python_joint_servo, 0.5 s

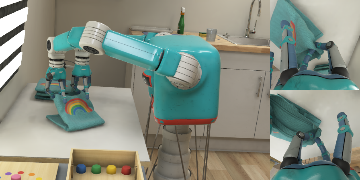R joints 86 34 -65 101 87 -97 -121, 429 -64 845, 0 -1 -100, -91 -42 0, 0, tips 0 -8 121, 75 0 122, 0 5 119, -83 0 119. L joints 112 23 -102 67 -63 72 97, 526 17 844, 1 1 -100, 80 60 1, 1, tips 0 8 120, 81 0 120, 0 -7 119, -75 0 122. Torso joints 314. Base. Camera 296 1572 1343, -6 -96 -28, -100 4 8
right.servo_j([1.500, 0.597, -1.138, 1.768, 1.522, -1.688, -2.117])
right.gripper.move(0.000)
right.move_thumb(0.000, -0.008, 0.121)
right.move_index(0.075, 0.000, 0.122)
right.move_middle(0.000, 0.005, 0.119)
right.move_ring(-0.083, 0.000, 0.119)
left.servo_j([1.949, 0.394, -1.781, 1.177, -1.094, 1.262, 1.691])
left.gripper.move(0.001)
left.move_thumb(0.000, 0.008, 0.120)
left.move_index(0.081, 0.000, 0.120)
left.move_middle(0.000, -0.007, 0.119)
left.move_ring(-0.075, 0.000, 0.122)
torso.move(0.314)
base.move(0.000, 0.000, 0.000)

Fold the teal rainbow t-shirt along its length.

right.servo_j([1.585, 0.550, -1.090, 1.768, 1.600, -1.750, -2.038])
right.move_thumb(0.000, 0.015, 0.102)
right.move_middle(0.000, -0.024, 0.092)
left.servo_j([2.041, 0.519, -1.790, 1.337, -1.044, 1.274, 1.720])
left.gripper.move(0.000)
left.move_thumb(0.000, -0.014, 0.103)
left.move_index(0.086, 0.000, 0.117)
left.move_middle(0.000, 0.022, 0.093)
